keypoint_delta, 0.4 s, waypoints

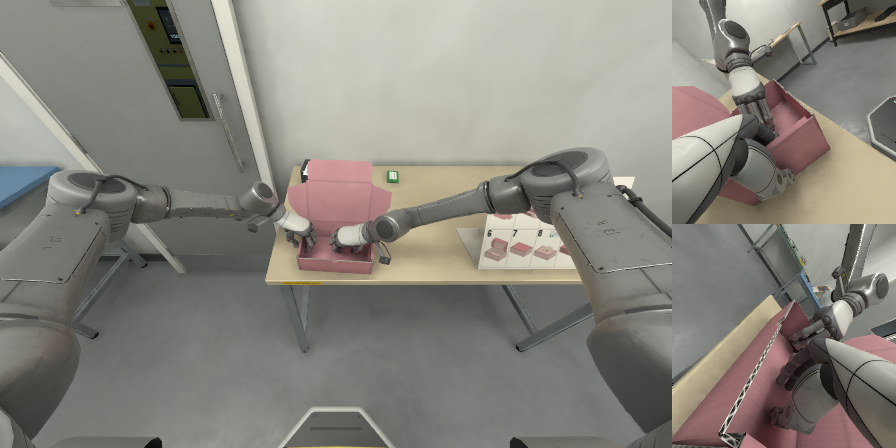R 34 617 488, -3 94 35, -99 -7 11, 31, tips 15 26 134, 25 73 135, 6 74 135, -11 74 131. L -116 611 491, 4 100 -1, -99 4 12, 4, tips 18 -44 132, 25 -64 134, 6 -64 135, -11 -65 130. Base. Head 0 45. Camera 637, 0 71 71, 100 0 0

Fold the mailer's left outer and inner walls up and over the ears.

R500507500504501498495500498t500497501i500502501m500500500r500500500 L465501505573493491562482492t500476489i499510496m500507497r500503499 B500500500
